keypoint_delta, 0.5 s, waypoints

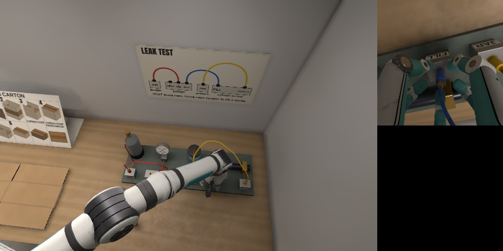R 106 981 324, -3 100 9, -28 -9 96, 43, tips 0 -29 147, 28 -9 147, 17 24 147, -18 24 147, -28 -9 147. Base. Camera 1069, 0 85 53, 100 0 0

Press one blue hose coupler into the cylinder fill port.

R509452478498500505501501496t500500500i500500499m500500500r500499500l500500500 B500500500
